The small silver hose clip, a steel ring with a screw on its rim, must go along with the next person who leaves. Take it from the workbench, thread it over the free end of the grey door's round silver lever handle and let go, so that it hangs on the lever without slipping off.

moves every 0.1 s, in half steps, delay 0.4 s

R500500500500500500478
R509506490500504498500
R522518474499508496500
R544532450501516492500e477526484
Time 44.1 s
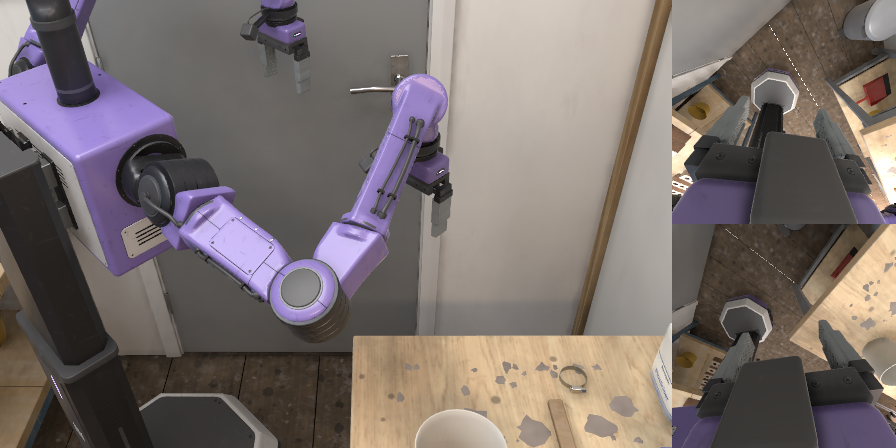C540 R528685474500600500568500427094e488665409 L470669567500600500568500427094e388598575

R565546428502524489500e468536479
R581552414504530485500e462540476
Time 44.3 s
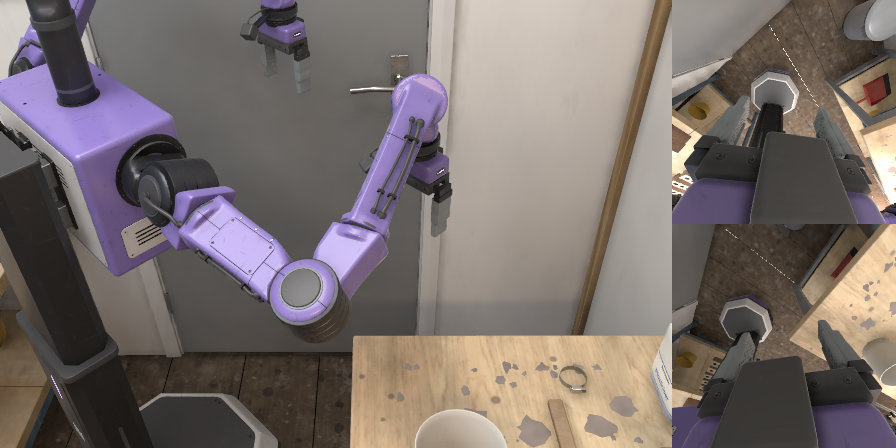C540 R528685474500600500568500427077e488665409 L470669567500600500568500427094e388598575

R590550406503532483500e467544483
R595546403505534481500
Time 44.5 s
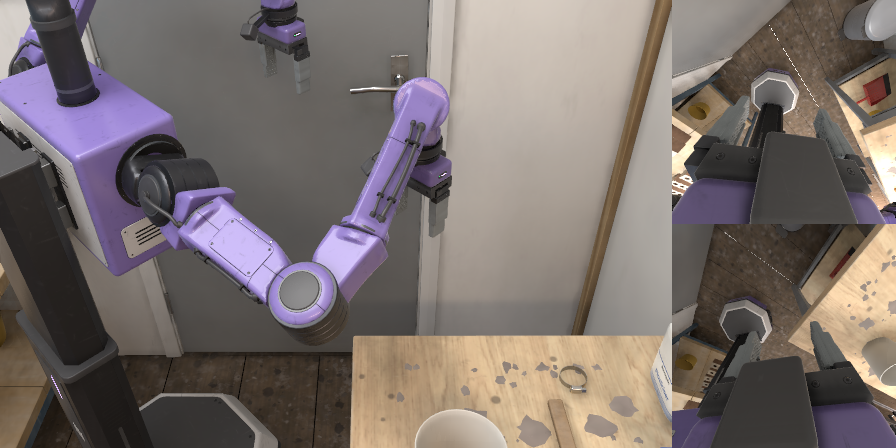C540 R529686473501600500567499426072e487666409 L470669567500600500568500427094e388598575

R598540405505534481500
R602536406507534479500
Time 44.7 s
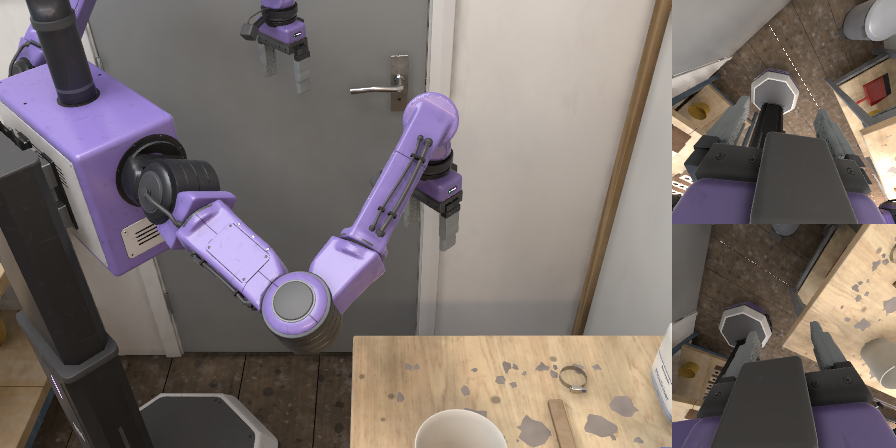C540 R535690467504600501562498421072e485668407 L470669567500600500568500427094e388598575

R602536408507534479500
R605536410509532478500e497526509
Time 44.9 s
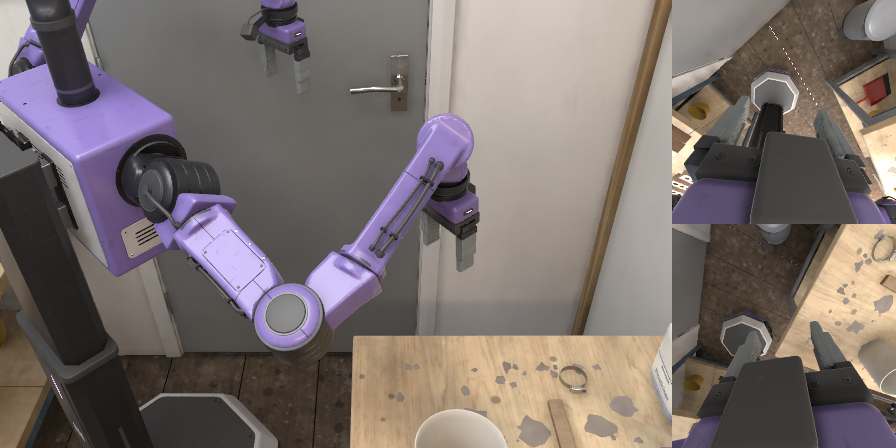C540 R542694459509600501554497416072e482672405 L470669567500600500568500427094e388598575

R605538414509532478500e501514508
R606542416510532476500e505502505
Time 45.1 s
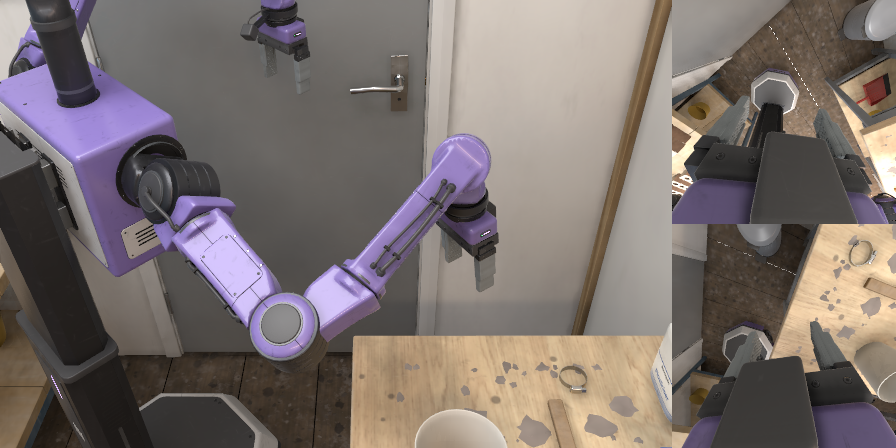C540 R550697452514599502546496411072e480675405 L470669567500600500568500427094e388598575

R606548420510530476500e509494505
R598558429509526478500e511492506
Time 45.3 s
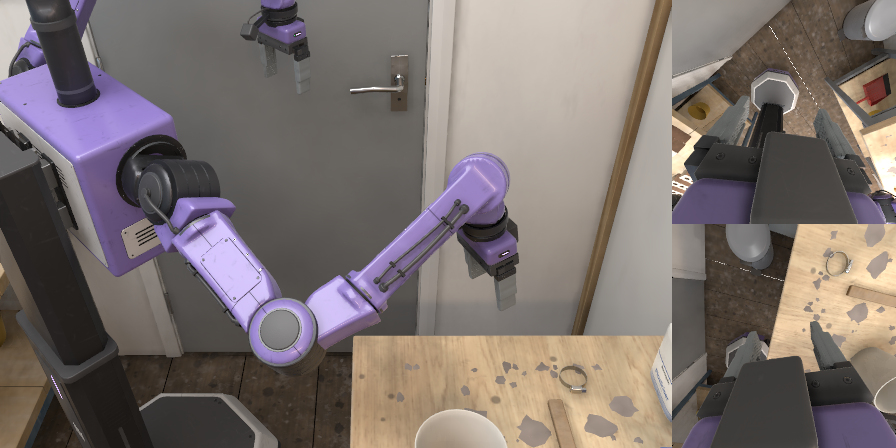C540 R558700444519598503537495407072e480678405 L470669567500600500568500427094e388598575

R588572441509522480500e513490506
R568574460506516485500e513490506
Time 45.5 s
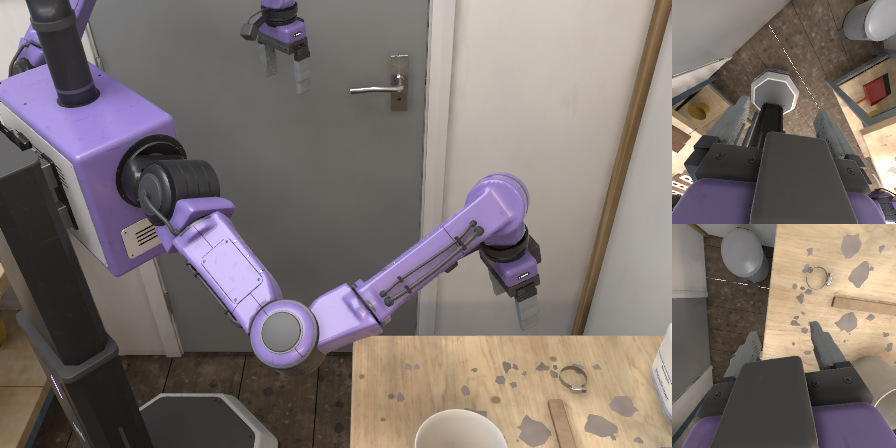C540 R567703437525597503529496404072e480679406 L470669567500600500568500427094e388598575

R547568476504510489500e511492504
R527548490e506490501
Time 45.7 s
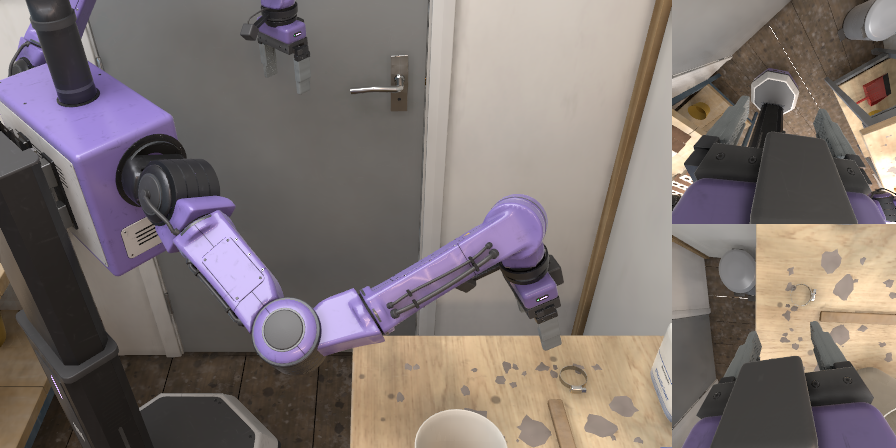C540 R575708431531595504520497402072e480679407 L470669567500600500568500427094e388598575

R514526498e502492500
Re502496500
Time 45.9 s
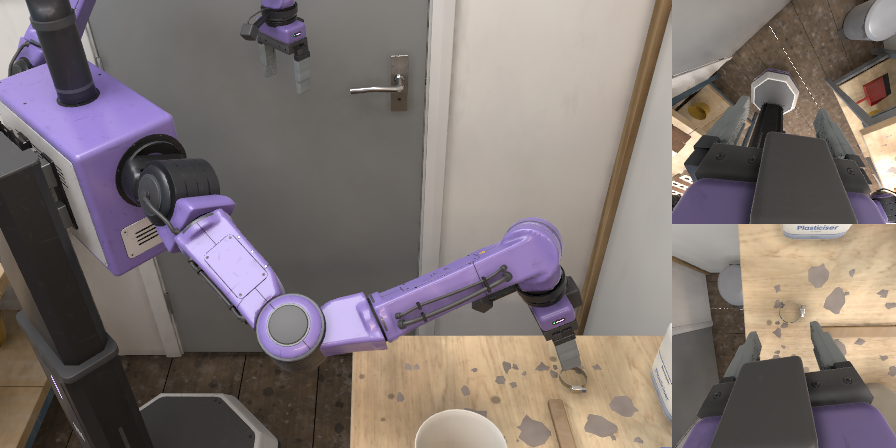C540 R582713426535594504515499401072e482678407 L470669567500600500568500427094e388598575

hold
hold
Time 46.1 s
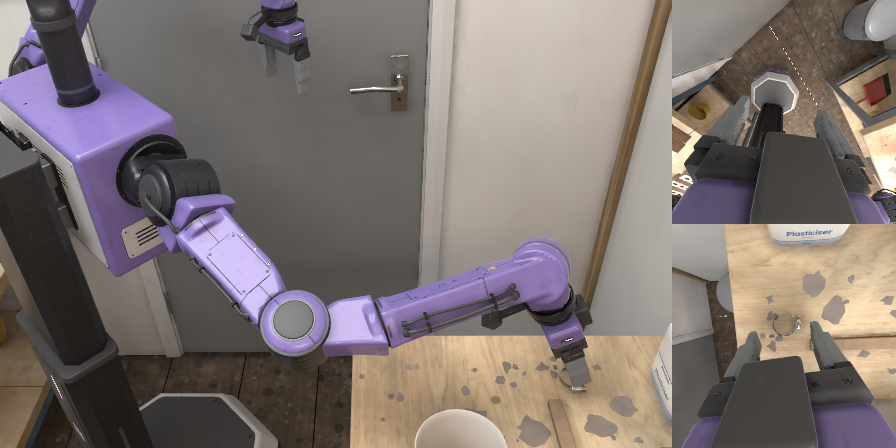C540 R586719424537593504512500401072e483677408 L470669567500600500568500427094e388598575

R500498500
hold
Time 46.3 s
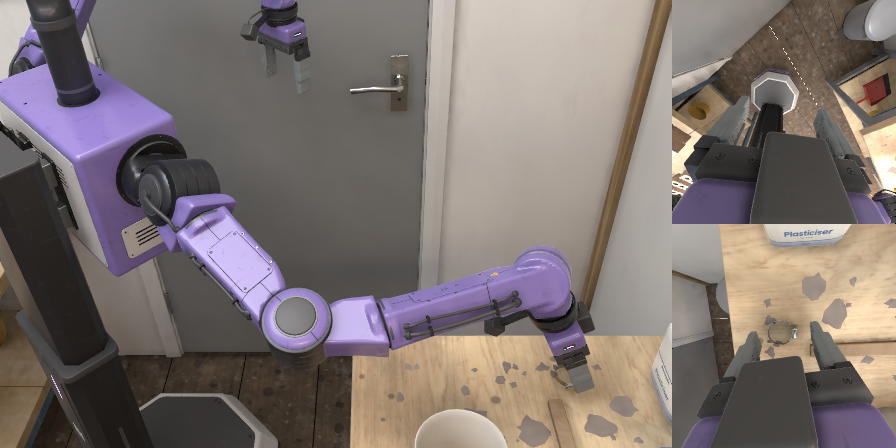C540 R587721424538592504512500401072e483676408 L470669567500600500568500427094e388598575

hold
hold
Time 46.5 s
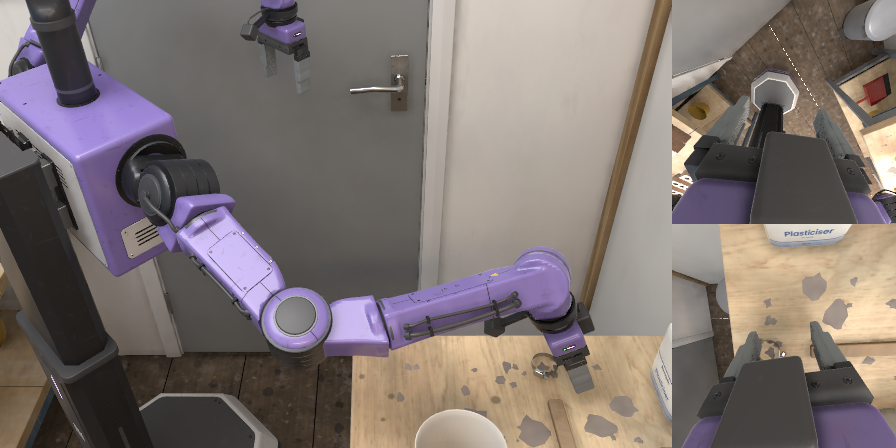C540 R587721424538592504512500401072e483676408 L470669567500600500568500427094e388598575

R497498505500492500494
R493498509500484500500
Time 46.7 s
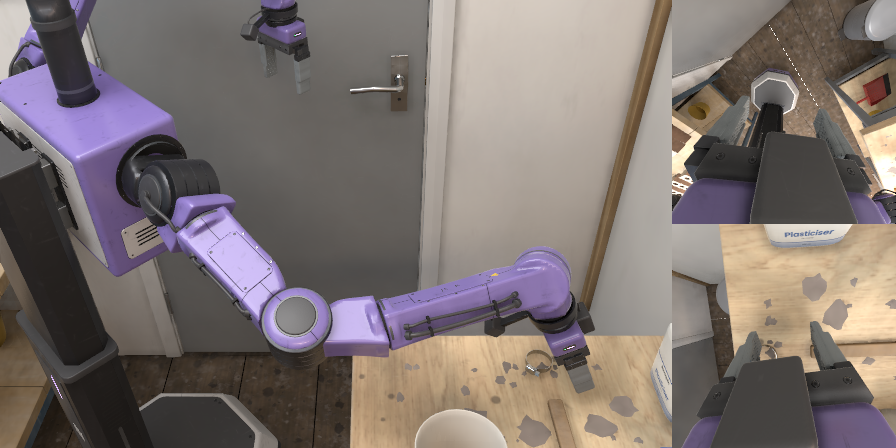C540 R587721424538592504512500401072e483676408 L470669567500600500568500427094e388598575

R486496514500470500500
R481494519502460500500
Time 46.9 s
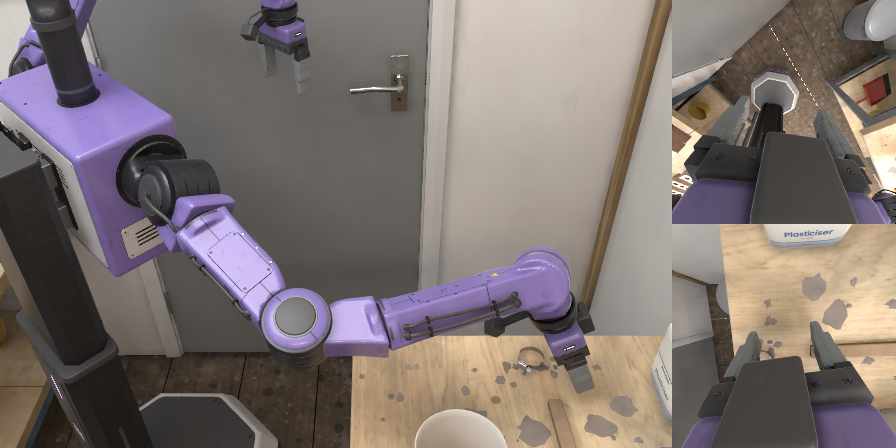C540 R587721424538592504512500401072e483676408 L470669567500600500568500427094e388598575

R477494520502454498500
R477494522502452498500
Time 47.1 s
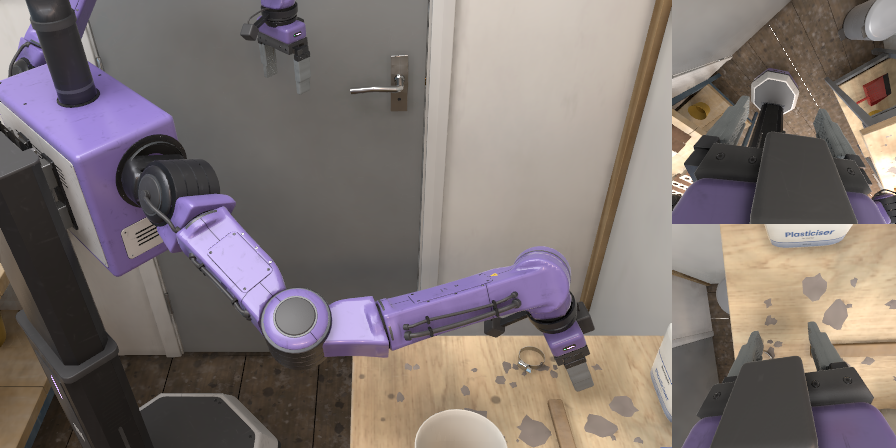C540 R587721424538592505513500401066e483676408 L470669567500600500568500427094e388598575

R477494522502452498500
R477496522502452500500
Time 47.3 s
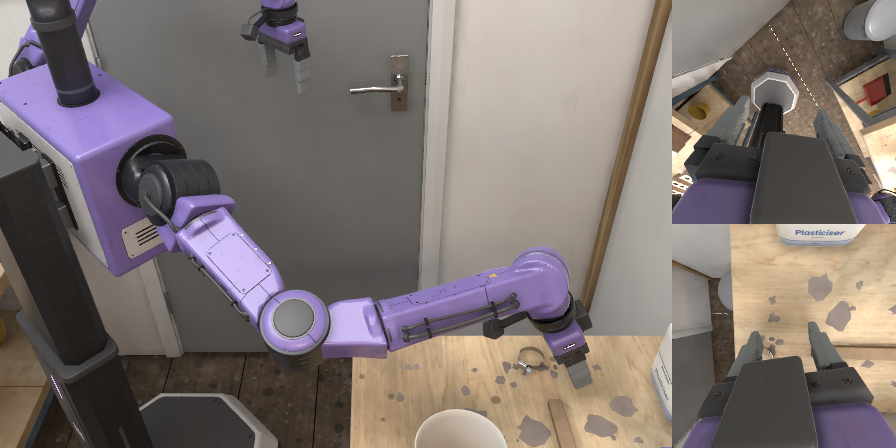C540 R586721426538592508521500402066e483677407 L470669567500600500568500427094e388598575

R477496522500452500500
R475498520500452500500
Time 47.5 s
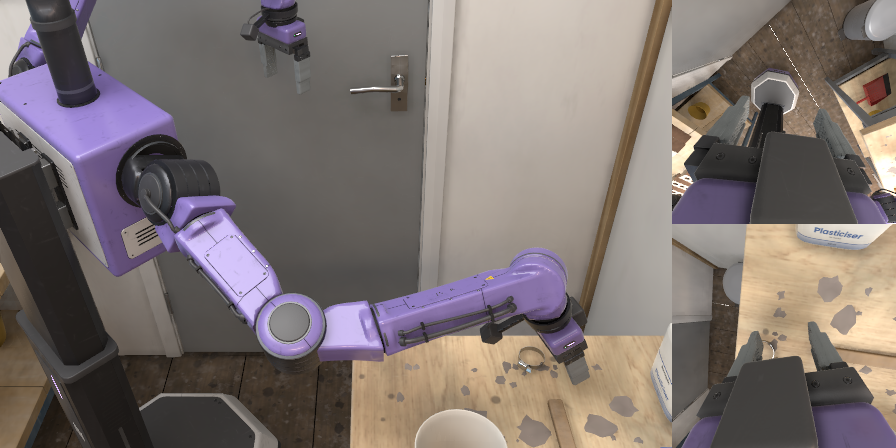C540 R584720427537592513534500406066e481678407 L470669567500600500568500427094e388598575

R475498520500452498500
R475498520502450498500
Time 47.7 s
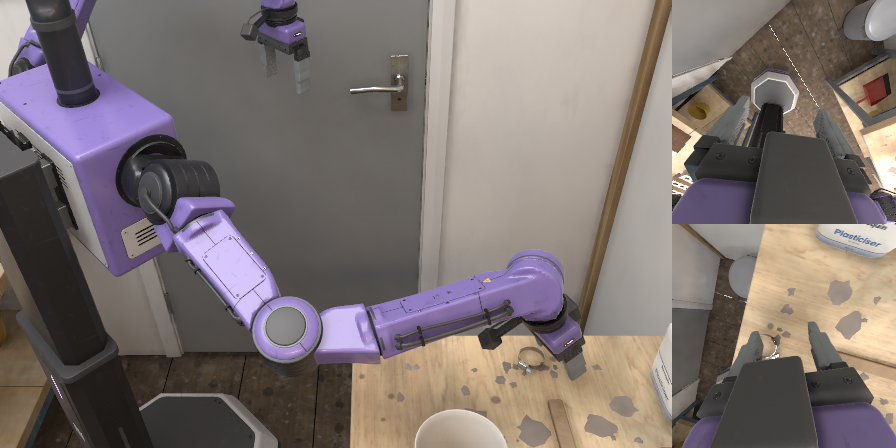C540 R582720429535592519546500411066e480678406 L470669567500600500568500427094e388598575

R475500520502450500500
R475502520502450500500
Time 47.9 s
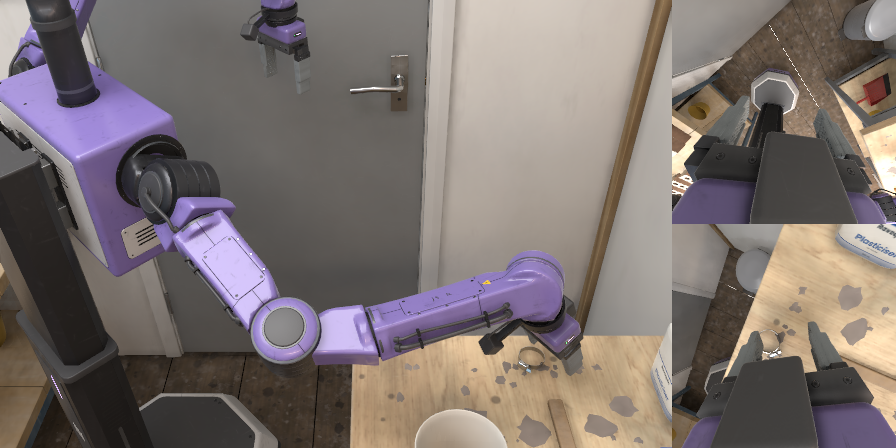C540 R580720431533592523558500418066e480678406 L470669567500600500568500427094e388598575

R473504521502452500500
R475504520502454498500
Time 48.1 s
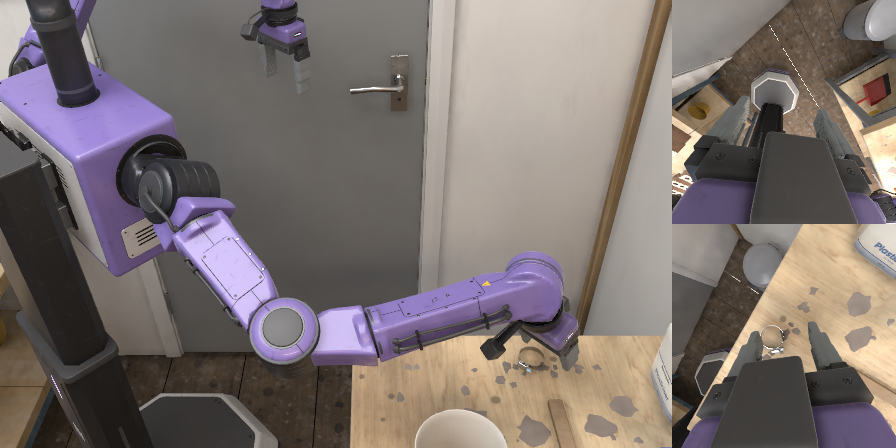C540 R578720432530591527568500427066e479678405 L470669567500600500568500427094e388598575

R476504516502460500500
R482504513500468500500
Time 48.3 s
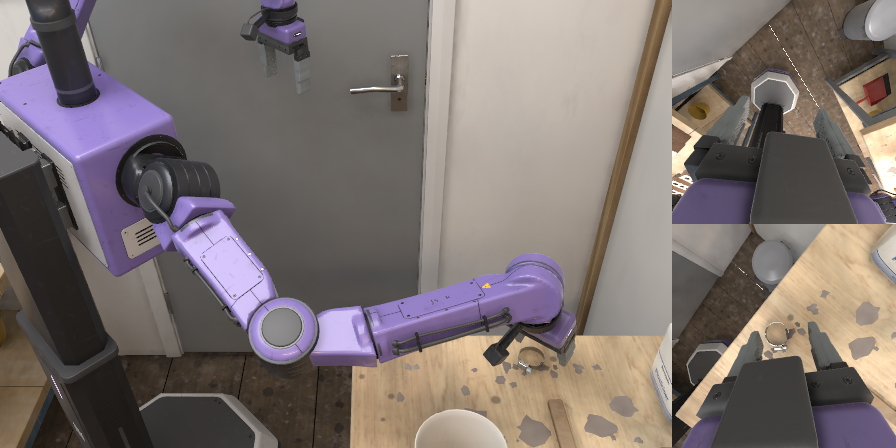C540 R576720434526591532578500437066e479678405 L470669567500600500568500427094e388598575

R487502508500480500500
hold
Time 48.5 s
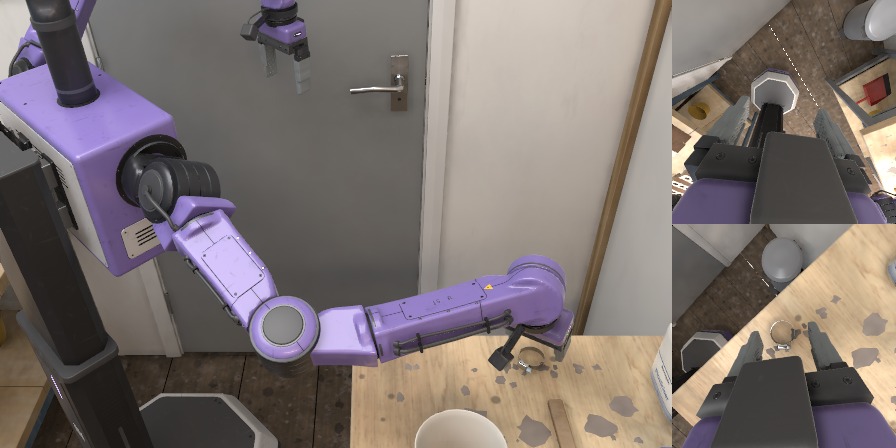C540 R574720436522591535585500448066e479677405 L470669567500600500568500427094e388598575

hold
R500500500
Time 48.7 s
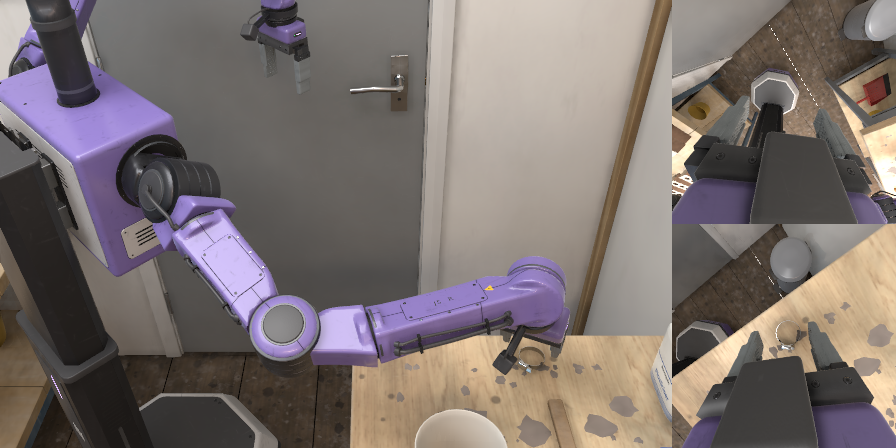C540 R572720437518591538591500458066e480677405 L470669567500600500568500427094e388598575

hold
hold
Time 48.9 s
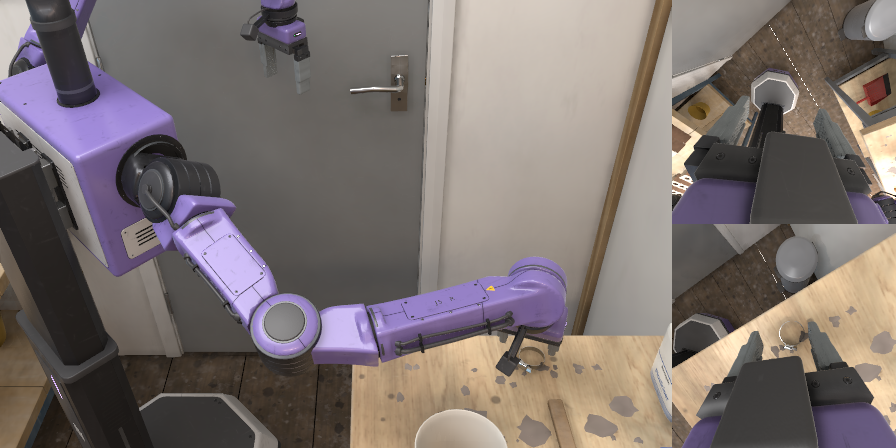C540 R571721438515591539593500463066e480676405 L470669567500600500568500427094e388598575

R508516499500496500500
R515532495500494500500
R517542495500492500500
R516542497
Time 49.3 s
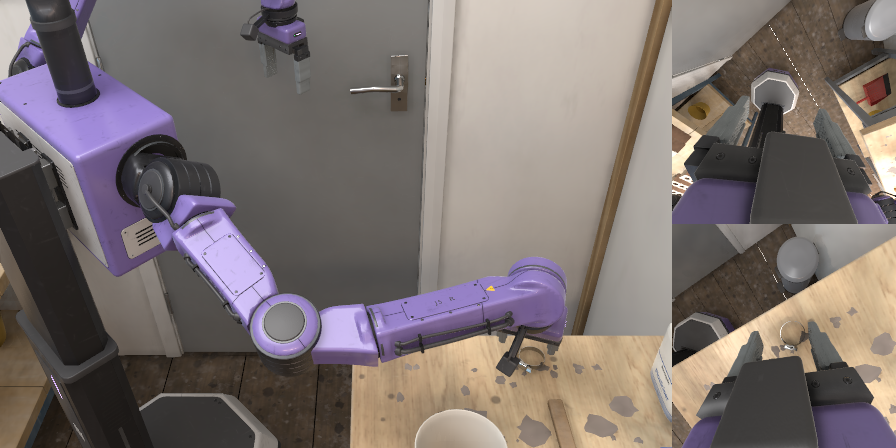C540 R571721438515591539593500464066e480676405 L470669567500600500568500427094e388598575

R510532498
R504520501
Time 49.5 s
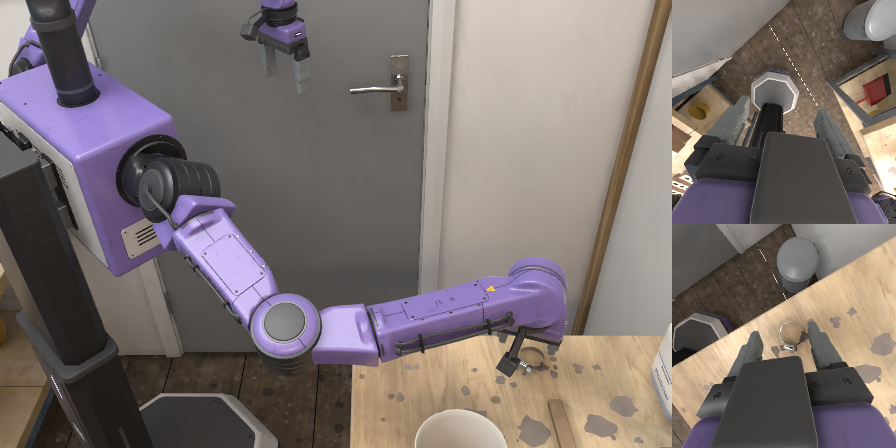C540 R571721438515591539593500464066e480676405 L470669567500600500568500427094e388598575

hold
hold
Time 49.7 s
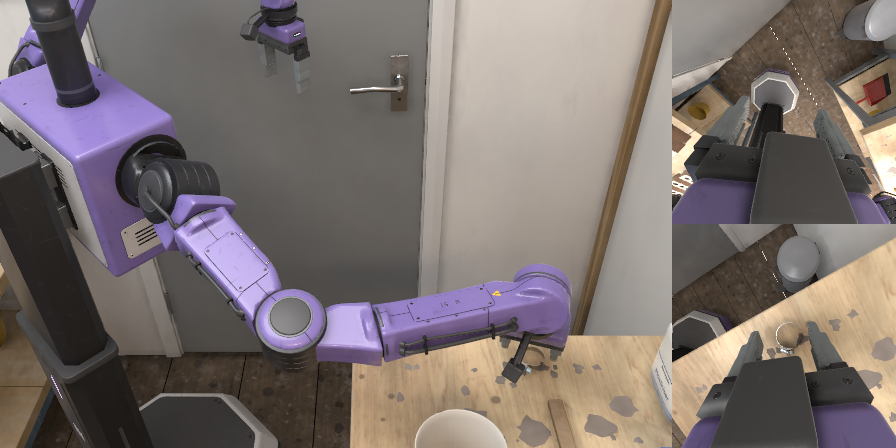C540 R573725437514591539594500467066e482675406 L470669567500600500568500427094e388598575

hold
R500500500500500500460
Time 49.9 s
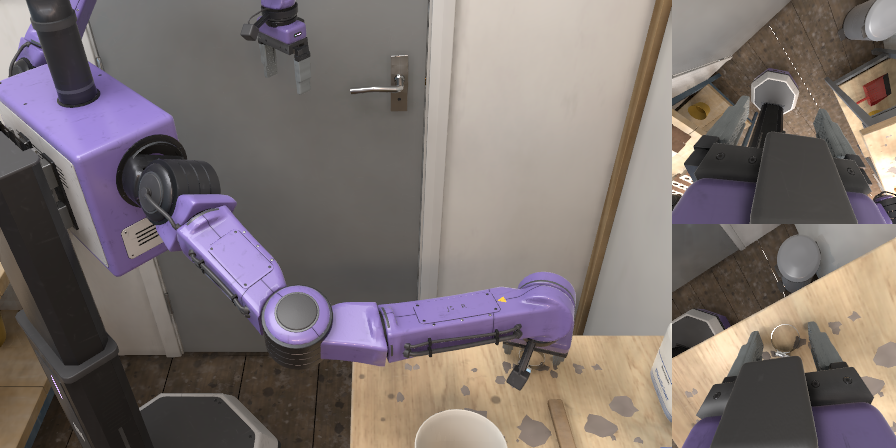C540 R574728437513591540595500468066e483675407 L470669567500600500568500427094e388598575

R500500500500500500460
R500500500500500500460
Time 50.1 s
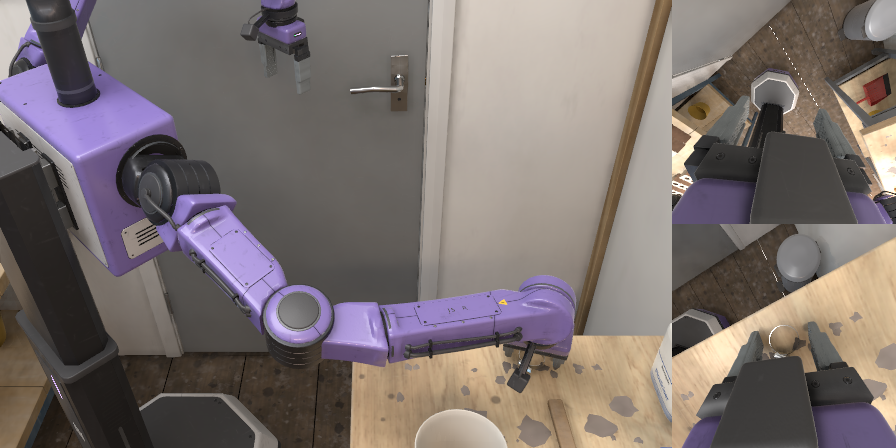C540 R574729437514591540595500468066e483675407 L470669567500600500568500427094e388598575

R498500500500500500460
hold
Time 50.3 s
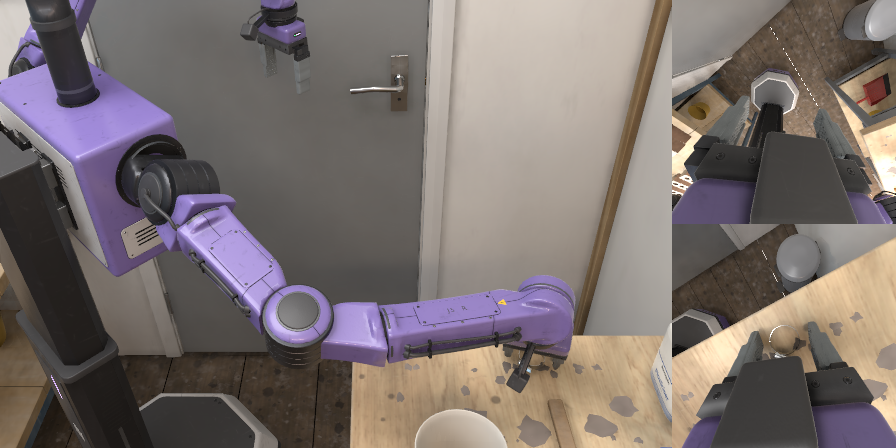C540 R574729437514591540595500468066e483675407 L470669567500600500568500427094e388598575

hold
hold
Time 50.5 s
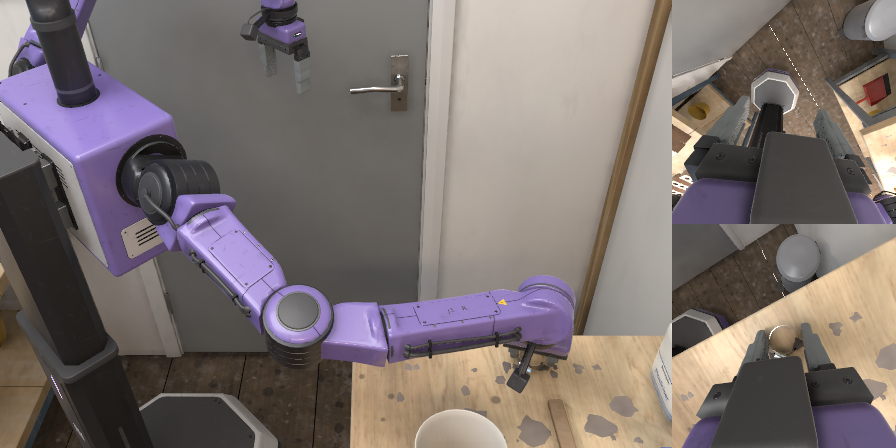C540 R574729437514591540595500468041e483675407 L470669567500600500568500427094e388598575

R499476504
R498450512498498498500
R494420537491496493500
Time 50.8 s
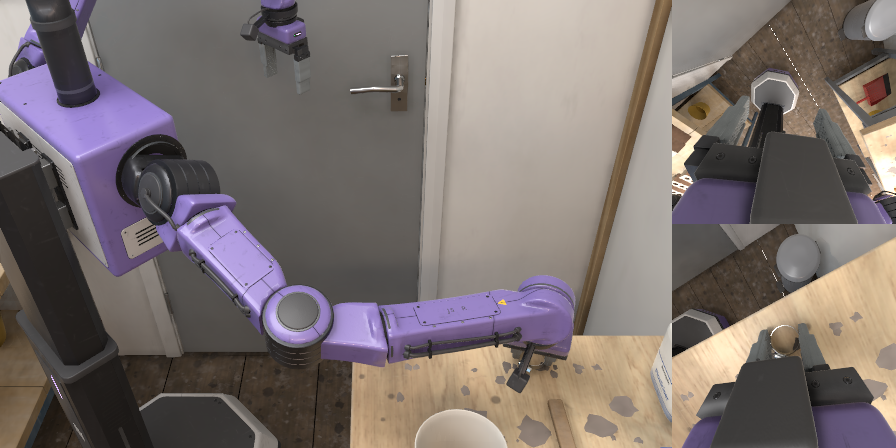C540 R574729437514591540595500468040e483675407 L470669567500600500568500427094e388598575

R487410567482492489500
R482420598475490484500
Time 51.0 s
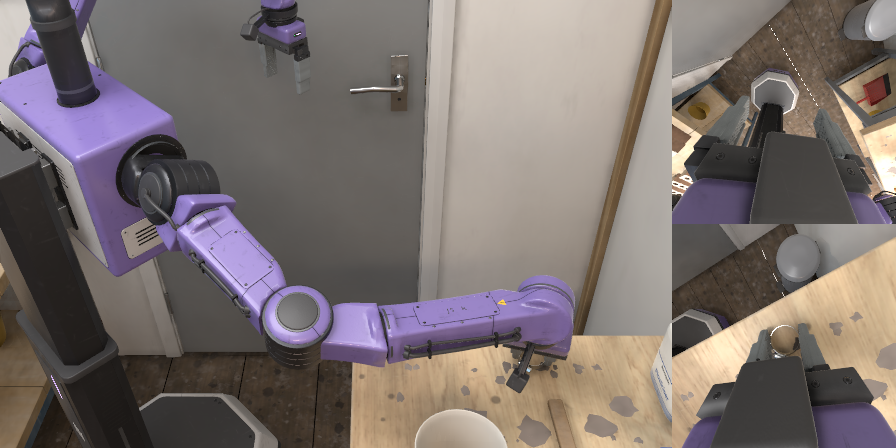C540 R574729437514591540595500468040e483675407 L470669567500600500568500427094e388598575

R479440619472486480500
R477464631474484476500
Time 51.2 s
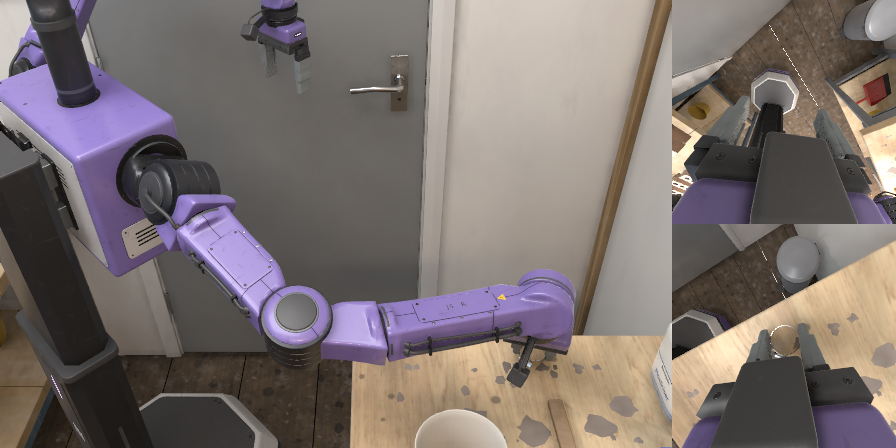C540 R574725438514591539595499468040e483674407 L470669567500600500568500427094e388598575

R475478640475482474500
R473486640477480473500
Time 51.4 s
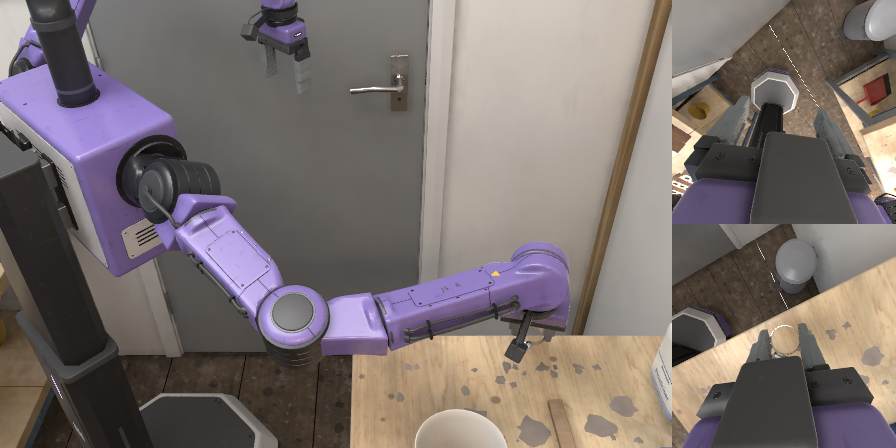C540 R573717443517592535595494470040e482673406 L470669567500600500568500427094e388598575

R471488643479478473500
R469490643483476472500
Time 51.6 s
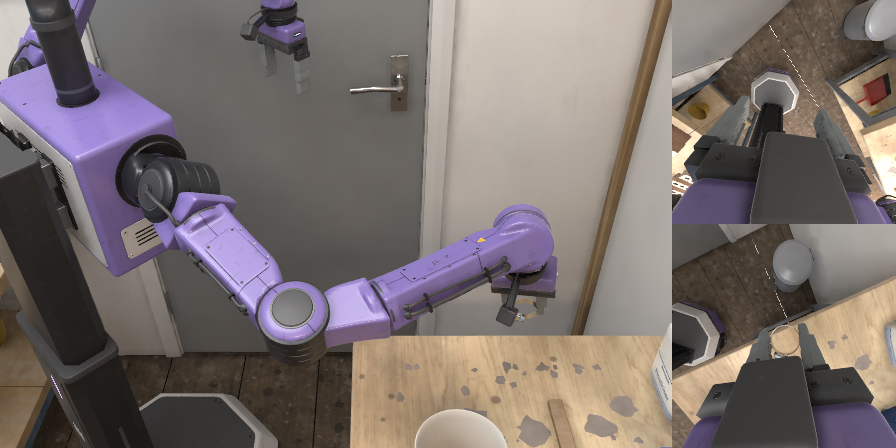C540 R571713453521594528596487474040e483672406 L470669567500600500568500427094e388598575

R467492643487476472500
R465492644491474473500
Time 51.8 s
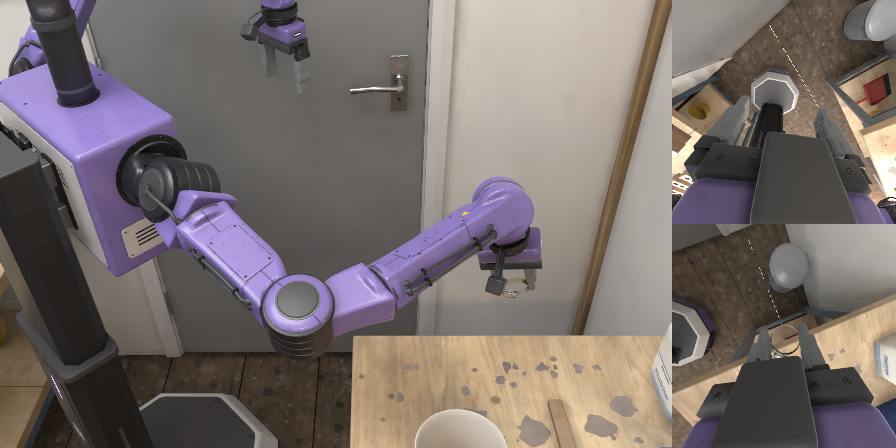C540 R569711464526594522596478480040e484670407 L470669567500600500568500427094e388598575

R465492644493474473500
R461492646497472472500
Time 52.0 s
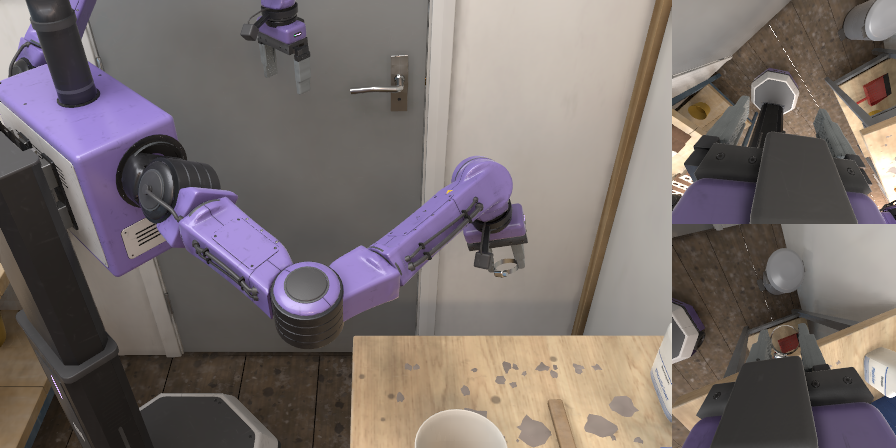C540 R567710475532593518595470488040e487666408 L470669567500600500568500427094e388598575

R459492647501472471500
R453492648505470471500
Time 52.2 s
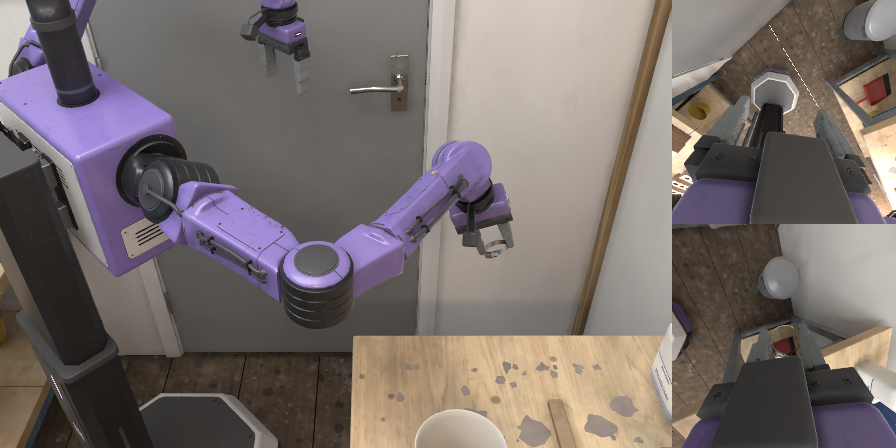C540 R565710487538591516592462495040e490659411 L470669567500600500568500427094e388598575

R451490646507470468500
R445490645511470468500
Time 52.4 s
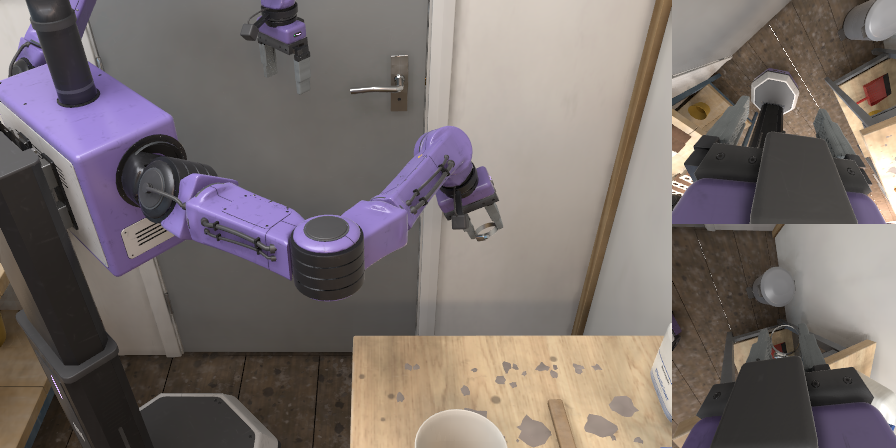C540 R562709498544588517589455502040e494652416 L470669567500600500568500427094e388598575

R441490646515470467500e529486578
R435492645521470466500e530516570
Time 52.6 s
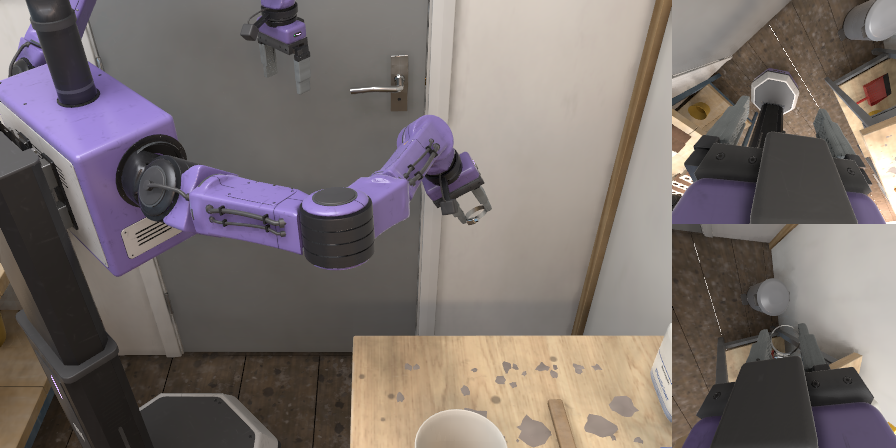C540 R559709510549584521585448509040e498645422 L470669567500600500568500427094e388598575

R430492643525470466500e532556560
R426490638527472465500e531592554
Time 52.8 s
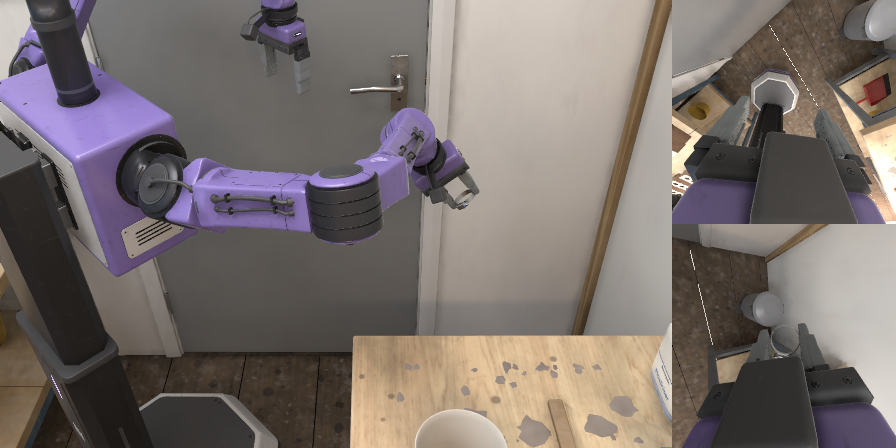C540 R555708521555580526579441515040e500640428 L470669567500600500568500427094e388598575

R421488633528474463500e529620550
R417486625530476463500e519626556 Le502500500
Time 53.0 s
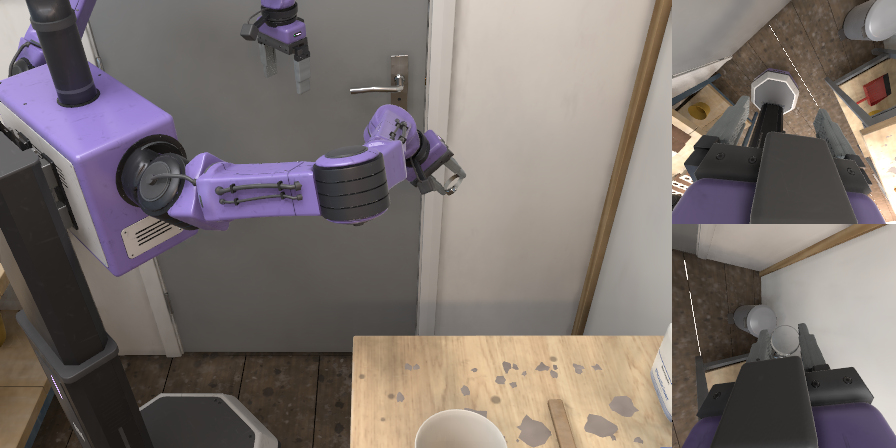C540 R550707533559573534572433519040e503637435 L470669567500600500568500427094e388598575

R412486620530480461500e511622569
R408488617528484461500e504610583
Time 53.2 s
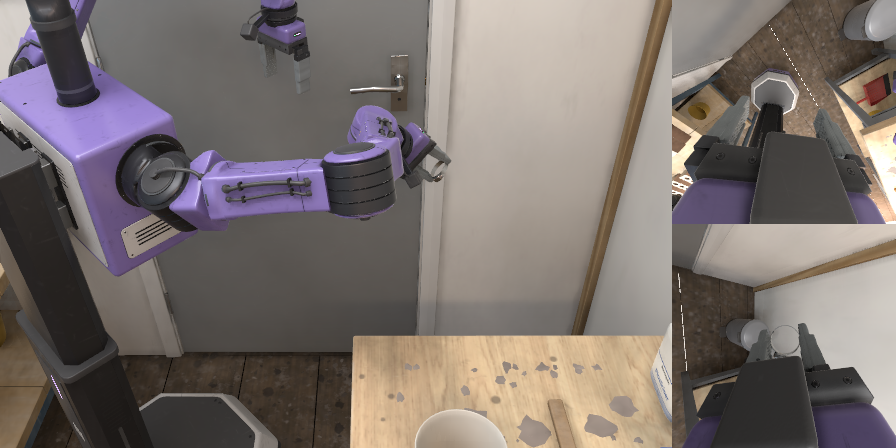C540 R544707544562565543564426520040e505640441 L470669567500600500568500427094e388598575

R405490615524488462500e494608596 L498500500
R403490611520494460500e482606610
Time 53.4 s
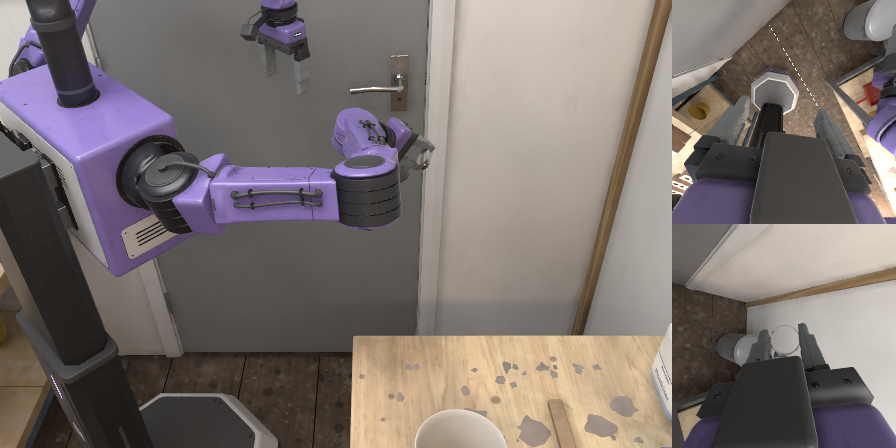C540 R537706555565556552555419519040e508648445 L470669567500600500568500427094e388598575

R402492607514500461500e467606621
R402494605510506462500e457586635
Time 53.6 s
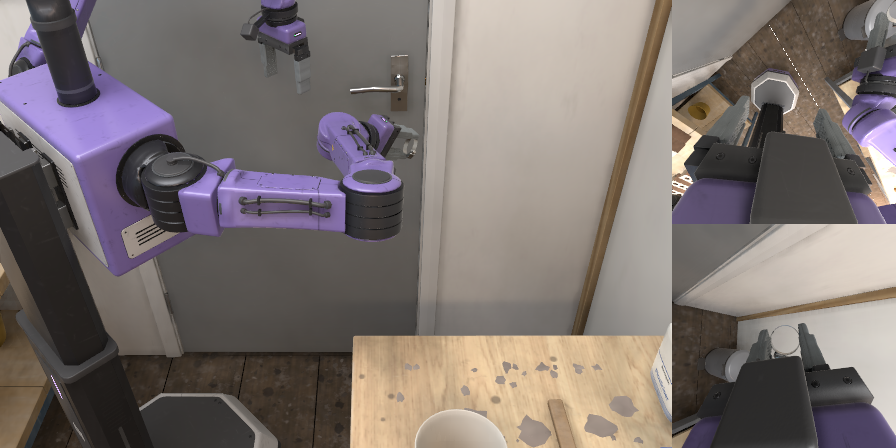C540 R530705565567545560545412515040e509658450 L470669567500600500568500427094e388598575

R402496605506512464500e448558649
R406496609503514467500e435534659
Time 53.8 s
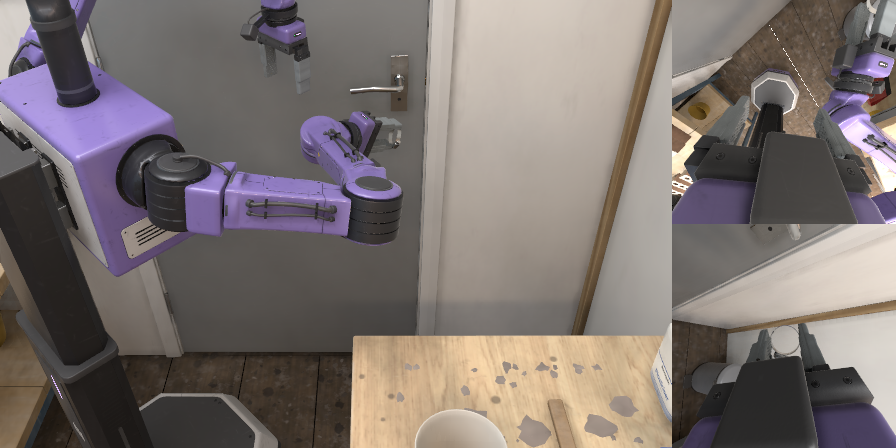C540 R523704574568534565536407511040e509666457 L470669567500600500568500427094e388598575

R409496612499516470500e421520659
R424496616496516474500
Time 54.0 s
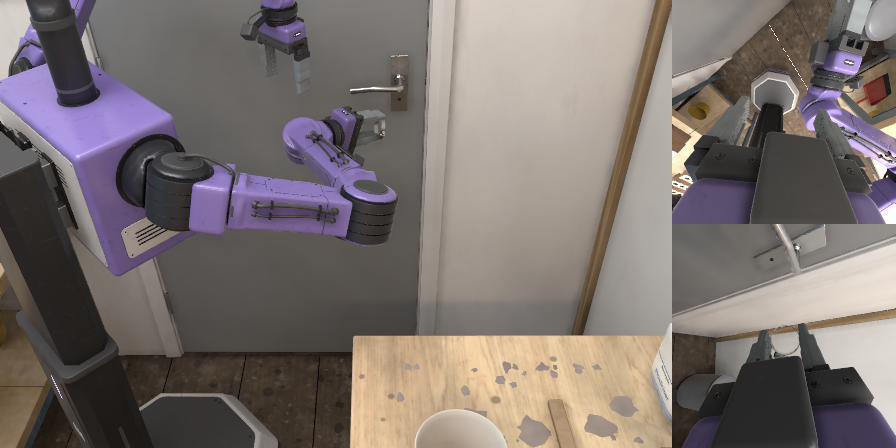C540 R515704582571524566526404507040e507675467 L470669567500600500568500427094e388598575

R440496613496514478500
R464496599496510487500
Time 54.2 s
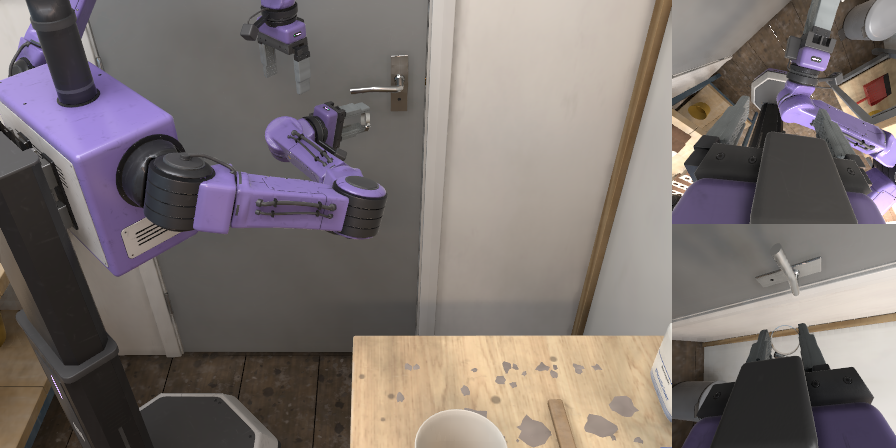C540 R507703591575515564516401504040e503681478 L470669567500600500568500427094e388598575

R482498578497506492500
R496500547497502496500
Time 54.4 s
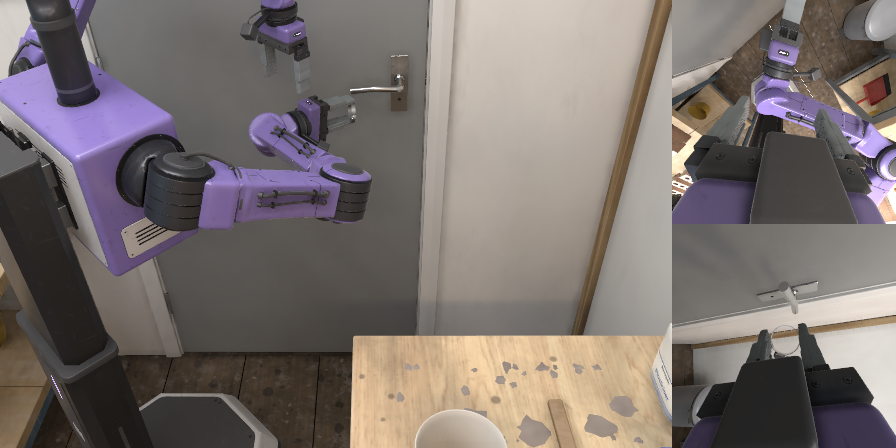C540 R500703600579509560508400504040e498682491 L470669567500600500568500427094e388598575

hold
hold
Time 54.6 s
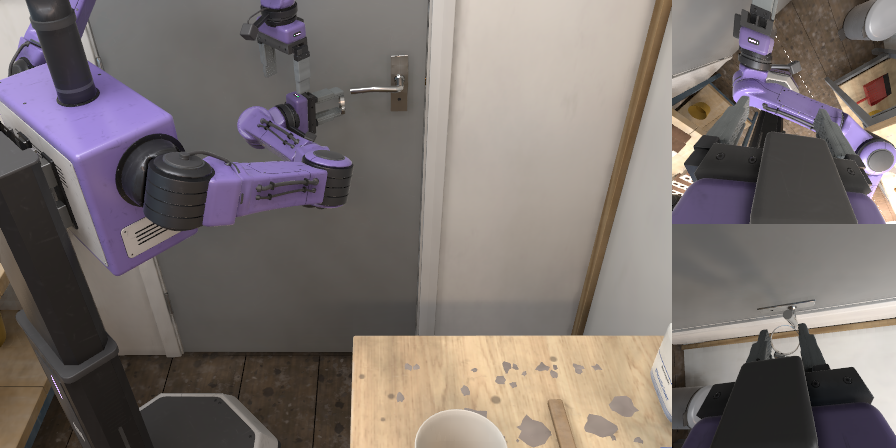C540 R495703609582505557503400504040e490683502 L470669567500600500568500427094e388598575

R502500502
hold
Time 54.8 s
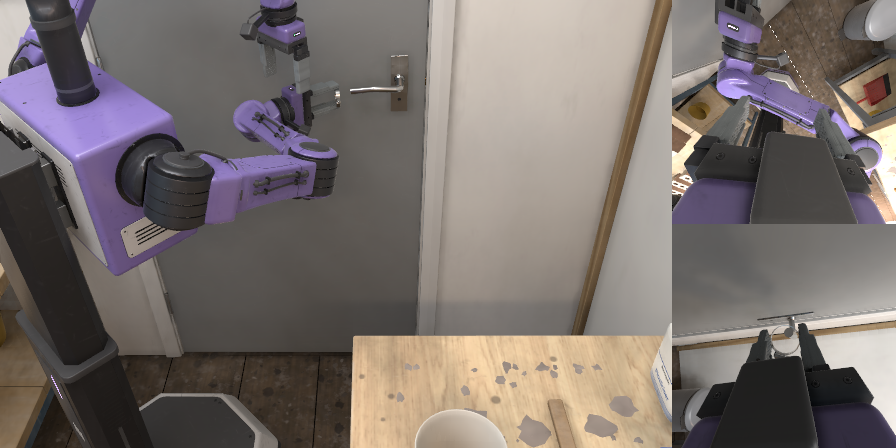C540 R493702616583503556500400505040e484683509 L470669567500600500568500427094e388598575

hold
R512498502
